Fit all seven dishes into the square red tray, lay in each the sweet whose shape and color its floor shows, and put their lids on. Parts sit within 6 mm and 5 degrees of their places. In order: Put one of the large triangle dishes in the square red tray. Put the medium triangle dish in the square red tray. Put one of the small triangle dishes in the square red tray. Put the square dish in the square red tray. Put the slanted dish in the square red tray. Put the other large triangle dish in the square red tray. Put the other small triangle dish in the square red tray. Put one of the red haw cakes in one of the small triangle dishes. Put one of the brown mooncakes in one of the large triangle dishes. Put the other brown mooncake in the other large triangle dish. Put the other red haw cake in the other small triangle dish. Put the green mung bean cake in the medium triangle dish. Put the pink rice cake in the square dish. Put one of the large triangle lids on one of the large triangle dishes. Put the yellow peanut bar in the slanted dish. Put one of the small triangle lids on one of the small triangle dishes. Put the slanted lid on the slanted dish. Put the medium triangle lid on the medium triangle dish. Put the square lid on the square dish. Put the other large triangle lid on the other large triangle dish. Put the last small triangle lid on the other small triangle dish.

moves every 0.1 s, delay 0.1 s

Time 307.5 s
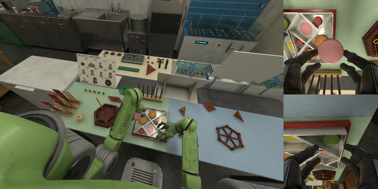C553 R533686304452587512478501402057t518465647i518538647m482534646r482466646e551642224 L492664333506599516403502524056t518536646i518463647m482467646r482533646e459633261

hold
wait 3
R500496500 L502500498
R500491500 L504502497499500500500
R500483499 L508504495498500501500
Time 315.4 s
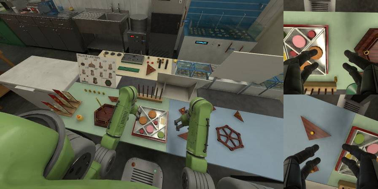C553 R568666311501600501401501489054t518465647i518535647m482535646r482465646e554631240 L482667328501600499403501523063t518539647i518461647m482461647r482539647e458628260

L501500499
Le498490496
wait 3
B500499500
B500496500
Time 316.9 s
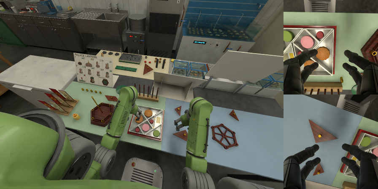C553 R568666311501600501401501489054t518465647i518535647m482535646r482465646e556631239 L483667328501600499403501523063t518539647i518461647m482461647r482539647e460628260

B498470500
B497467500
B497464500
B497462501
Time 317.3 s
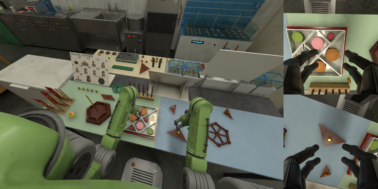C553 R568666311501600501401501489054t518465647i518535647m482535646r482465646e556631239 L483667328501600499403501523063t518539647i518461647m482461647r482539647e461628259

B497460501
B497457501
B497455500
B497453500
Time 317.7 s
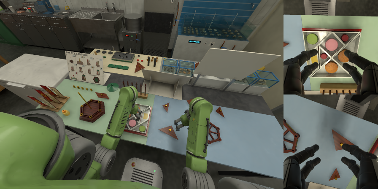C553 R568666311501600501401501489054t518465647i518535647m482535646r482465646e557631239 L483667328501600499403501523063t518539647i518461647m482461647r482539647e461628259

B496450500
B496447501
B496446501
B496444501
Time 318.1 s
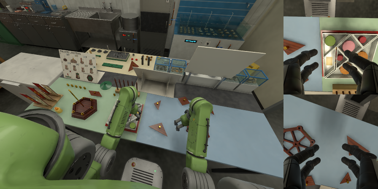C553 R568666311501600501401501489054t518465647i518535647m482535646r482465646e557631238 L483667328501600499403501523063t518539647i518461647m482461647r482539647e461628259

B496442500
B496440500
B495439501
B495438501
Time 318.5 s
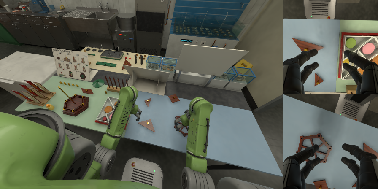C553 R568666311501600501401501489054t518465647i518535647m482535646r482465646e557631238 L483667328501600499403501523063t518539647i518461647m482461647r482539647e462628259

B495436501
B495434501
B495433501
B495432500
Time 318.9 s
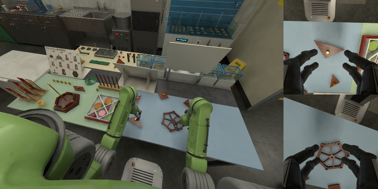C553 R568666311501600501401501489054t518465647i518535647m482535646r482465646e558631238 L483667328501600499403501523063t518539647i518461647m482461647r482539647e462628259

B495431500
B495430501
B495429501
B495429501
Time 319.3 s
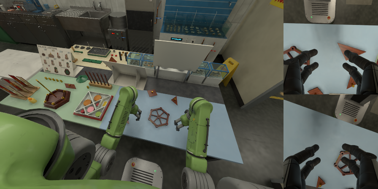C553 R568666311501600501401501489054t518465647i518535647m482535646r482465646e558631238 L483667328501600499403501523063t518539647i518461647m482461647r482539647e462628259

B495428501
B495427501
B495428501
B495428501
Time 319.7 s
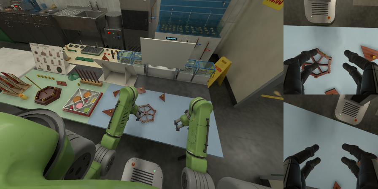C553 R568666311501600501401501489054t518465647i518535647m482535646r482465646e558631238 L483667328501600499403501523063t518539647i518461647m482461647r482539647e462628259

B494427501
B494427501
B495428501
R500499499 B495428500
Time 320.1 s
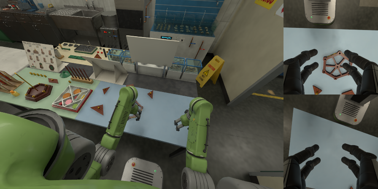C553 R568666311501600501401501489054t518465647i518535647m482535646r482465646e558631238 L483667328501600499403501523063t518539647i518461647m482461647r482539647e462628259

B495428500
B495428501
B495430501
B495430501
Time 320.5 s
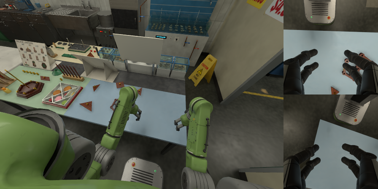C553 R568666311501600501401501489054t518465647i518535647m482535646r482465646e557631238 L483667328500600499403501523063t518539647i518461647m482461647r482539647e462628259

B495431501
B495432501
B495434501
B495435501
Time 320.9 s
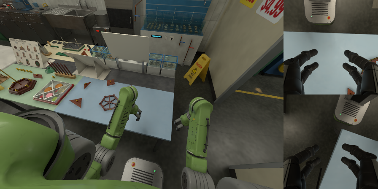C553 R568666311501600501401501489054t518465647i518535647m482535646r482465646e557631239 L483667328500600500403501523063t518539647i518461647m482461647r482539647e461628259

B495436500
B495438500
B496439501
B496441501
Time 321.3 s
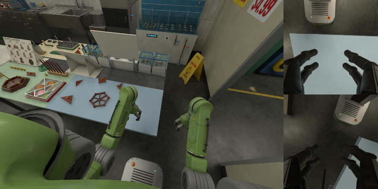C553 R568666311501600501401501489054t518465647i518535647m482535646r482465646e557631239 L483667328500600499403501523063t518539647i518461647m482461647r482539647e461628259

B496443501
B496445500
B496447500
B496448501
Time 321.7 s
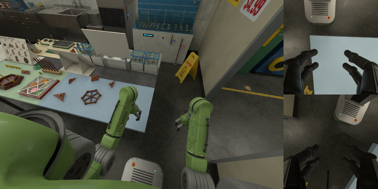C553 R568666311501600501401501489054t518465647i518535647m482535646r482465646e556631239 L483667328500600499403501523063t518539647i518461647m482461647r482539647e461628259

B496451501
B497453501
B497456500
B497457500
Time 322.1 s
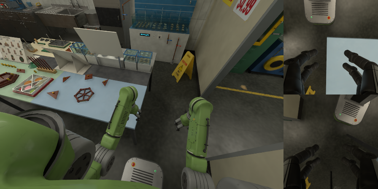C553 R568666311501600501401501489054t518465647i518535647m482535646r482465646e556631239 L483666328500600500403500523063t518539647i518461647m482461647r482539647e460628260

B497460500
B497463501
B497466501
B498468500
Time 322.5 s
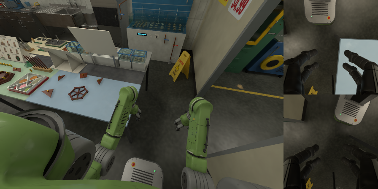C553 R568666311500600501401501489054t518465647i518535647m482535646r482465646e555631239 L482667328500600499403500523063t518539647i518461647m482461647r482539647e459628260

B498471500
B498474500
B498476501
B499479500
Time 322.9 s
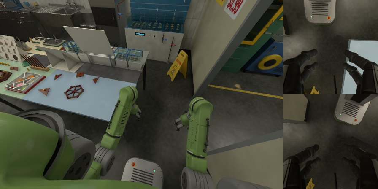C553 R568666311500600501401501489054t518465647i518535647m482535646r482465646e555631239 L483667328500600499403500523063t518539647i518461647m482461647r482539647e459628260

B499482500
B499485500
B499488501
B499491500
